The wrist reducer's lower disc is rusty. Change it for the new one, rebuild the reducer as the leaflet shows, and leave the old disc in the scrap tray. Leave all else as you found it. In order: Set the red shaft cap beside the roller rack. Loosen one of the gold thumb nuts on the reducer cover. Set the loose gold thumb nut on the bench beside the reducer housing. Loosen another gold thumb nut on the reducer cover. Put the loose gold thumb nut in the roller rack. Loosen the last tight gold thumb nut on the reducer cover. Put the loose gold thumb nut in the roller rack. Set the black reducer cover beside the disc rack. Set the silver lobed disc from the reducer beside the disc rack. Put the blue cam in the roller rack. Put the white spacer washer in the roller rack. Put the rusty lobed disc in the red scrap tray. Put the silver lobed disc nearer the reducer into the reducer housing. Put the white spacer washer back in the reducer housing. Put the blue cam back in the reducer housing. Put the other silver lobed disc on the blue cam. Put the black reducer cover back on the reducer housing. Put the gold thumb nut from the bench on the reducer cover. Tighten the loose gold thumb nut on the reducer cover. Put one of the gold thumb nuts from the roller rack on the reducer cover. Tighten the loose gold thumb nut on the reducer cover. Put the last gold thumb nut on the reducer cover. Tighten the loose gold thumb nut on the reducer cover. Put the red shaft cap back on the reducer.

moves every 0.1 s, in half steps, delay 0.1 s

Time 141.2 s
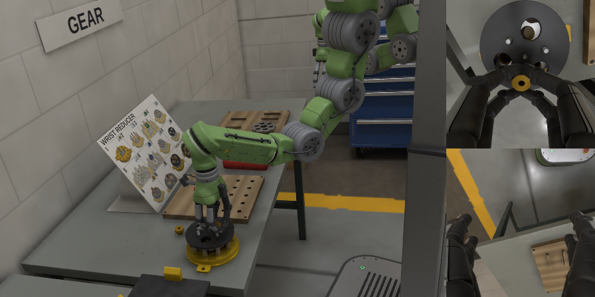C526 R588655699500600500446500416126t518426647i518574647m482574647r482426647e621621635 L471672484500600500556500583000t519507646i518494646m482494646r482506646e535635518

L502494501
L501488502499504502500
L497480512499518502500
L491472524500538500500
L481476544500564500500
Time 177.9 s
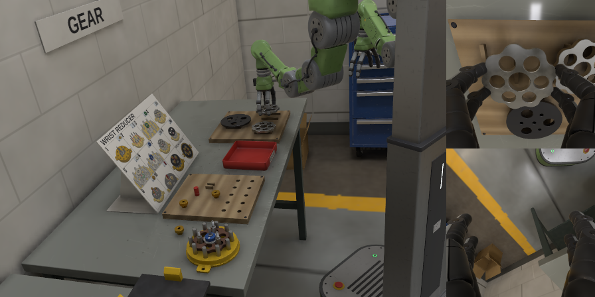C526 R635655717500600500422500438126t518426647i518574647m482574647r482426647e645621645 L525678696500600498471498404087t519553647i518449647m482450647r482552647e550627625

L515544529
L504530506
L498512496
hold
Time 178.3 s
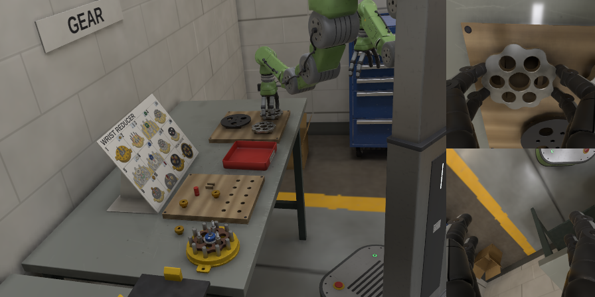C526 R635655716500600500422500438126t518426647i518574647m482574647r482426647e645621645 L527685700500600500472500404087t519553647i518449647m482450647r482553647e551628627

L498502496
L498502496
L500498498
hold
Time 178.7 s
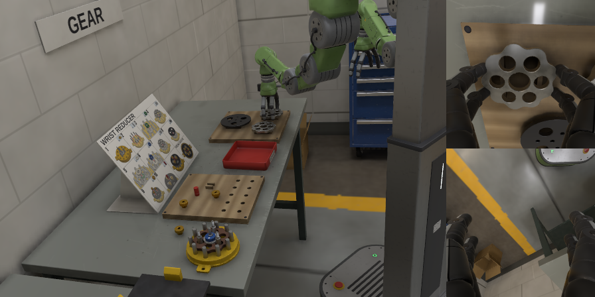C526 R635655716500600500422500438126t518426647i518574647m482574647r482426647e645621645 L527685700500600500472500404087t519553647i518450647m482450647r482553646e551628627

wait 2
Lt500490501i501518500m501517500r501480500
Lt500496500i500507500m500507500r500492500
Lt500501500i500499500m500499500r500501500
Lt500501500i500499500m500499500r500501500
Lt500502500i500498500m500498500r500501500
Lt500502500i500498500m500498500r500502500
Lt500504500i500496500m500495500r500504500
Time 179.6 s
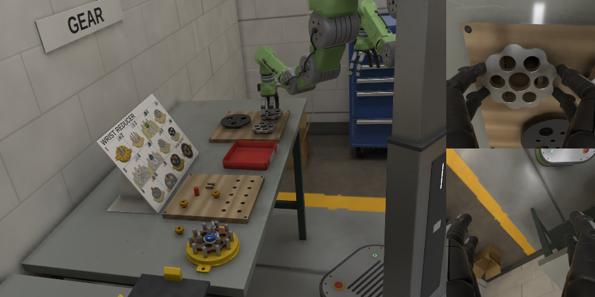C526 R635655716500600500422500438126t518426647i518574647m482574647r482426647e645621645 L527685700500600500472500404093t519555647i518447647m482447647r482555646e551628627

L500500498t500505500i500493500m500493500r500506500
Lr500504500
hold
hold
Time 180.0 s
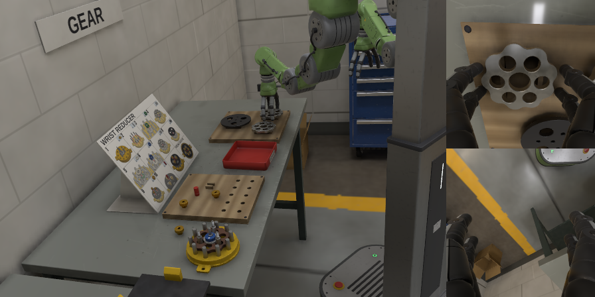C526 R635655716500600500422500438126t518426647i518574647m482574647r482426647e645621645 L527686700500600500472500404104t519560647i518440647m482440647r482560646e551628627

Lt500500499
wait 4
L498498494
hold
hold
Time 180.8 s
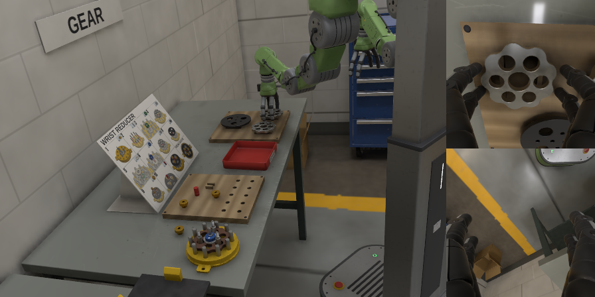C526 R635655716500600500422500438126t518426647i518574647m482574647r482426647e645621645 L526686700500600500472500404104t519560646i518440647m482440647r482560646e551628627

hold
L500490496t500495500i500504500m500504500r500495500
L498478494t500489500i500509500m500510500r500489500
L498458496t500488500i500511500m500512500r500487500
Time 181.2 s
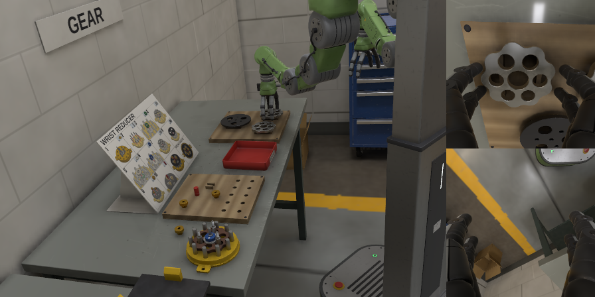C526 R635655716500600500422500438126t518426647i518574647m482574647r482426647e645621645 L526684700500600500472500404100t519558646i518442647m482442647r482558646e551628627

L500440498t500491500i500511500m500512500r500487499
L502436498i500511496m500512494r500488493
L500444496t500497500i500511492m500512490r500487488
L500468496t500495498i500512487m500513485r500488486
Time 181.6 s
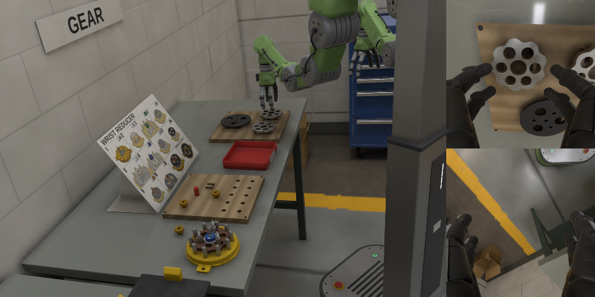C526 R635655716500600500422500438126t518426647i518574647m482574647r482426647e645621645 L526671700500600501472501404072t519546646i518458643m482460642r482538640e550624627

L500490498t500493494i500512487m500511489r500489490
Lt500491491i500511491m500511493r500490495
Lt500490488i500510496m500509498r500491499
Lt500489490i500508499r500495500
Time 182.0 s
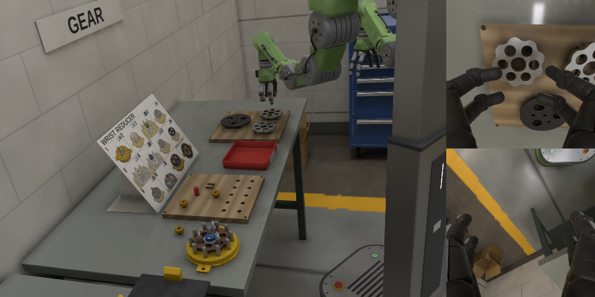C526 R635655716500600500422500438126t518426647i518574647m482574647r482426647e645621645 L526670700500600500472500404048t519536637i518472631m482474631r482526631e550623628

Lt500491494r500497500 B500500501
Lt500493497 B498503510
Lt500497500 B496508526
Lt500499498i500504498m500505498r500495498 B493513542
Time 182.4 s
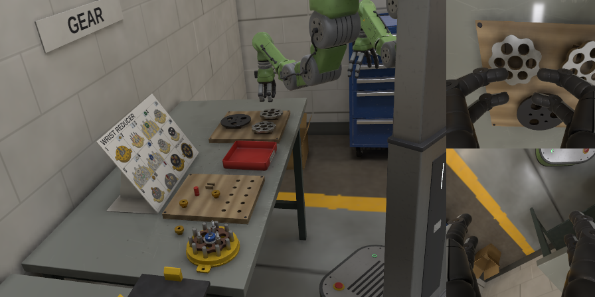C526 R630656716500600499424499435126t518426647i518574647m482574647r482426647e642621644 L522670695500600500475500403033t519526631i518477631m482477631r482523631e548623624

Lt500498500i500500499m500501500r500499500 B491517555
Lt500497499i500502499m500503499r500497499 B490519562
Li500498501m500498501r500502501 B490519562
Lt500498500 B490517556
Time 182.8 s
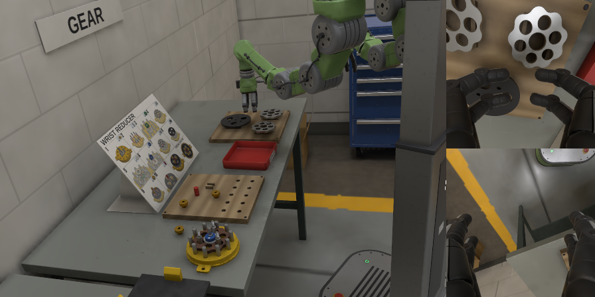C526 R605655707500600500435500424126t518426647i518574647m482574647r482426647e631620640 L502670670500600500491500400029t519524630i518479630m482480630r482521630e541623607

B492513545
Lr500501500 B495508529
hold
hold
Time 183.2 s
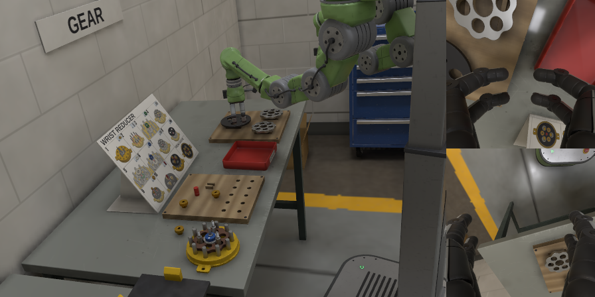C526 R589655699500600500445500417126t518426647i518574647m482574647r482426647e621621635 L491670650500600501502501400029t519522630i518478630m482478631r482522631e536623590

hold
hold
hold
hold
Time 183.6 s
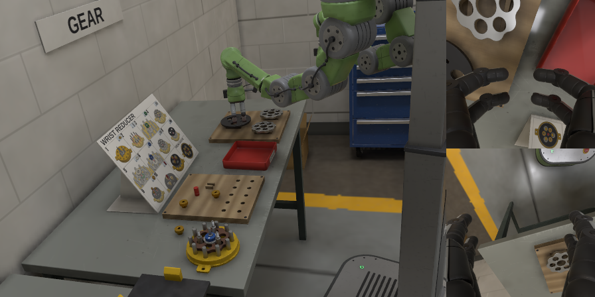C526 R590656701500600500444500417126t518426647i518574647m482574647r482426647e621621635 L492670652500600500502500400029t519522630i518478630m482478631r482522631e536623590

hold
hold
hold
L495498465501510498500
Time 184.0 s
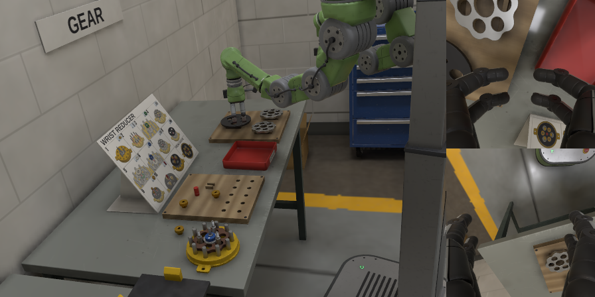C526 R590655700500600500444500417126t518426647i518574647m482574647r482426647e621621635 L492670651500600500502500400029t519522630i518478630m482478631r482522631e536623590

L488498428500522494500
L484498405498530491500
L483498394498532491500
L484500392498534491500
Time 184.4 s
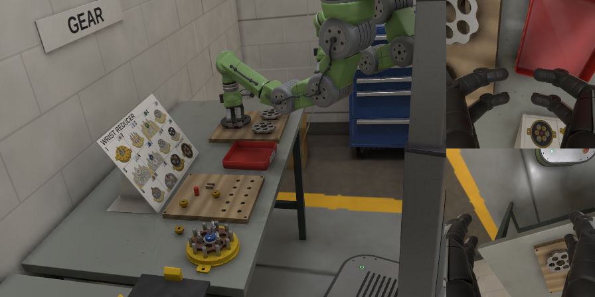C526 R590655700500600500444500417126t518426647i518574647m482574647r482426647e621621635 L488670633505600500482501402029t519522630i518478630m482478631r482522631e537627578

L483500394496534491500
L483500394494534490500
L481500393494534490500
L483498394494534492500
